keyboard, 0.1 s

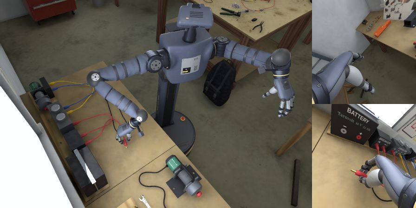R -128 1188 637, 2 100 -8, -98 0 -21, 11, tips 15 33 124, 24 59 126, 6 60 125, -10 42 56, -22 41 51. L 577 787 626, 0 100 0, -36 0 93, 96, tips 15 12 123, 21 -106 124, 4 -106 125, -13 -107 122, -28 -104 102. Base. Camera 1248, 4 79 61, 100 -5 0

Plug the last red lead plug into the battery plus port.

R> a3 r2 s3 e4 x11
